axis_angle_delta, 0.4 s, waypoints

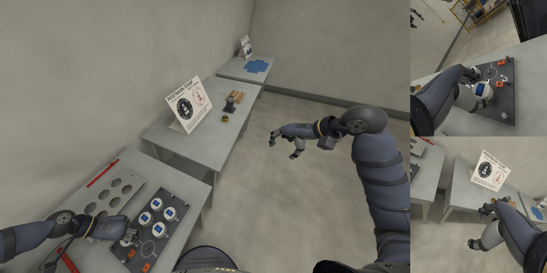R 440 -301 324, 0 0 -100, 83 56 0, 62, tips 15 8 124, 24 85 125, 6 85 125, -10 40 66, -22 39 59. L 234 296 65, 1 -13 -99, 0 99 -13, 42, tips 15 -17 124, 24 -75 125, 6 -74 126, -10 -40 60, -21 -40 54. Base. Camera 132 -4 719, 70 -3 -71, -4 -100 0

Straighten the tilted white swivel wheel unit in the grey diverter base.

right position: -0.1 0.0 0.0; gripper: 6.2; thumb: 0.0 0.0 0.0; index: 0.0 0.0 0.0; middle: 0.0 0.0 0.0; ring: 0.0 0.0 0.0; little: 0.0 0.0 0.0
left position: 1.2 -0.5 0.2; rotation: 0.39 0.88 0.29 16.5; gripper: 2.8; thumb: 0.2 -2.5 -0.5; index: -0.1 1.3 -0.2; middle: 0.0 1.2 -0.3; ring: 0.0 -0.1 -0.3; little: 0.0 0.0 -0.2
base: 0.0 0.0 0.0
